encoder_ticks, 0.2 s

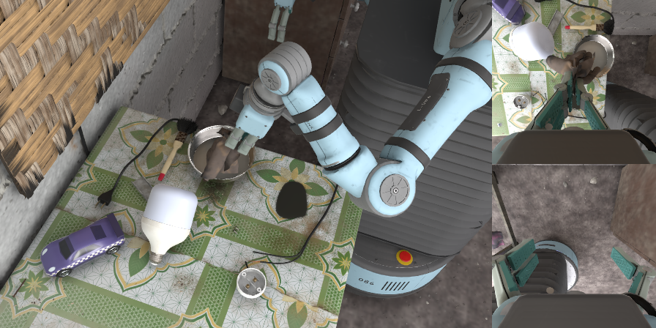R joints 32 0 74 0 -106 0, 454 -212 -11, 0 0 -100, 0 -100 0, 120. L joints 28 57 111 67 -112 22, 390 391 205, 27 -7 -96, 0 -100 7, 4. Torso joints 169. Camera 244 949 949, 13 -56 -82, -95 -32 7
2407,2049,2889,2049,847,2048,120,2363,2698,3315,2811,778,2295,4,169

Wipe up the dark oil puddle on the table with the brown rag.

2406,2048,2890,2048,847,2048,120,2302,2773,3375,2924,764,2371,6,169
